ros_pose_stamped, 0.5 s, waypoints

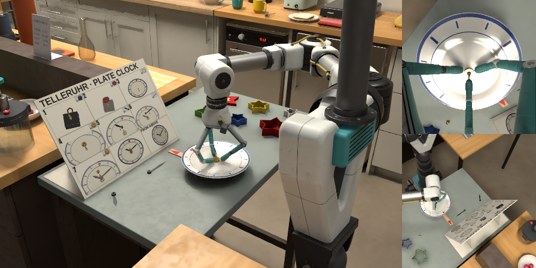R 433 -137 16, 0 0 -100, 91 42 0, 27, tips 0 -20 168, 17 10 168, -17 10 168. Camera -254 684 728, 59 -64 -49, -74 -67 -1
pose: {position: {x: 0.4327, y: -0.1373, z: 0.0157}, orientation: {x: -0.540, y: -0.842, z: -0.001, w: 0.000}}
gripper: {position: 0.0267}
thumb: {thumb_x: 0.0000, thumb_y: -0.0200, thumb_z: 0.1677}
index: {index_x: 0.0174, index_y: 0.0097, index_z: 0.1680}
middle: {middle_x: -0.0168, middle_y: 0.0097, middle_z: 0.1675}

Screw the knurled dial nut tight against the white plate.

pose: {position: {x: 0.4327, y: -0.1372, z: 0.0125}, orientation: {x: -0.304, y: -0.953, z: -0.002, w: 0.001}}
gripper: {position: 0.0264}
thumb: {thumb_x: 0.0000, thumb_y: -0.0199, thumb_z: 0.1678}
index: {index_x: 0.0172, index_y: 0.0096, index_z: 0.1679}
middle: {middle_x: -0.0166, middle_y: 0.0100, middle_z: 0.1674}
